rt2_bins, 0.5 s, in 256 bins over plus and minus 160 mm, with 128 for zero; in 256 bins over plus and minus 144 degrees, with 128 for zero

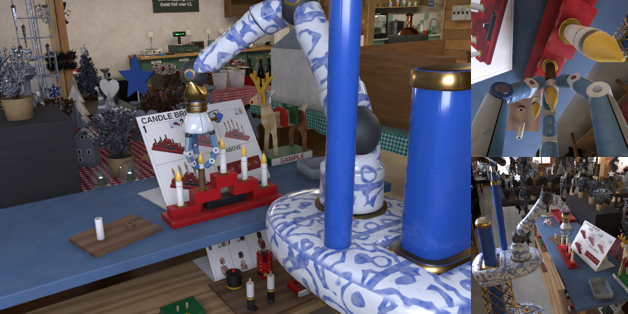R 475 172 158, -2 0 -100, -99 16 2, 17, tips 0 -15 146, 16 10 147, -14 8 146. Base. Camera -634 700 547, 83 -48 -29, -51 -86 -3

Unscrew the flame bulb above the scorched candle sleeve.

0 127 127 128 127 128 83 201 128 123 128 132 130 128 122 131 129 128 128 128
